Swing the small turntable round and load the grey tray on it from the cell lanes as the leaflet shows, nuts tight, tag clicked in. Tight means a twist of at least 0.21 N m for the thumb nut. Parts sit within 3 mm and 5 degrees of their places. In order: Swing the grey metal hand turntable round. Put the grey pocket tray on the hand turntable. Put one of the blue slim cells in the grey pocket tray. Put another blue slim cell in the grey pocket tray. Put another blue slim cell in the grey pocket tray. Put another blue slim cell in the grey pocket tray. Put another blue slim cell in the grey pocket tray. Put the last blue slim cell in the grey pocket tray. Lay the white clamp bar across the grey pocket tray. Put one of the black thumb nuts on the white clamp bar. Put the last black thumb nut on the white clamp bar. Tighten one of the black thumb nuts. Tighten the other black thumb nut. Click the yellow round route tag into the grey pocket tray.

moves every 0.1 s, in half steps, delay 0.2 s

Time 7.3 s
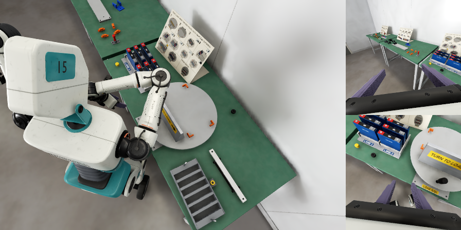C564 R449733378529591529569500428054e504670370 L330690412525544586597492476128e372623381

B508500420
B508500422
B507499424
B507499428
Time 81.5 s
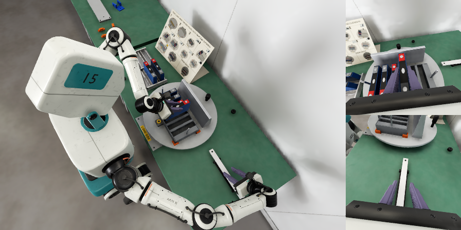C564 R593758291472582550587500549044e540690240 L525726369562570535549500413027e455653410

hold
hold
hold
hold
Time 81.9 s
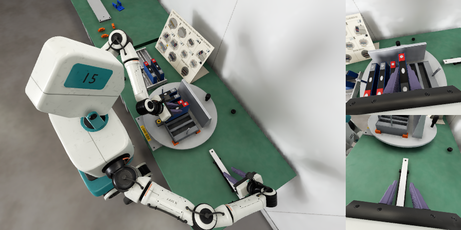C564 R593758291472582550587500549044e540691240 L525729369561571535549500413027e456653410

hold
hold
L497494500
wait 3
L500506497500502497500
L500518497
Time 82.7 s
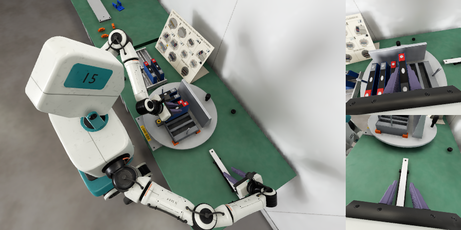C564 R593758291472582550587500549044e540691240 L525729370561571535549500413027e455653410

L498522499
L500520500
L500524500
L498528499
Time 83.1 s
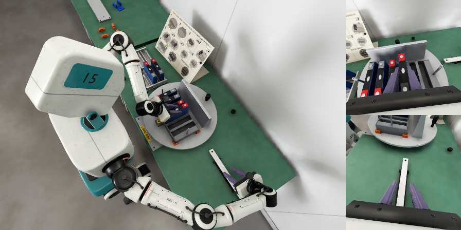C564 R593758291472582550587500549044e540691240 L525734369563570534549499413027e457656410

L498524499500500500500
L498518499
L498508499
hold
